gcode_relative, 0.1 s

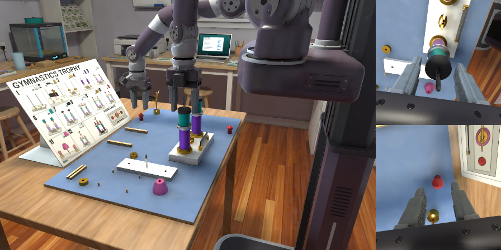R 602 -187 75, 0 0 -100, 100 -1 0, 42. L 310 54 184, 0 0 -100, -100 0 0, 56. Base. Camera 40 790 471, 30 -86 -40, -94 -33 0

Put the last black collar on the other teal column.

T2 G91 G1 X-0.2 Y-0.1 Z1.9
